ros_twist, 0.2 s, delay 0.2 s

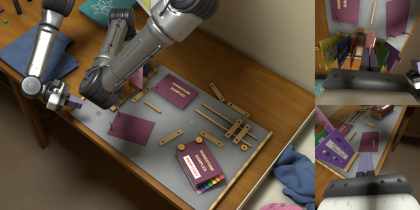R 323 -9 949, -72 59 -37, 64 77 0, 0. L 83 -46 1014, -3 24 -97, 94 33 5, 1. Base. Camera 547 898 2185, -30 -50 -81, -86 52 0

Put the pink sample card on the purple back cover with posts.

right_twist: {linear: {x: -0.001, y: 0.002, z: -0.001}, angular: {x: 0.00, y: 0.00, z: 0.00}}
right_gripper: {position: 0.000}
left_twist: {linear: {x: 0.005, y: 0.138, z: 0.006}, angular: {x: -0.59, y: 0.08, z: -0.68}}
left_gripper: {position: 0.000}
cmd_vel: {linear: {x: 0.000, y: 0.000}, angular: {z: 0.00}}
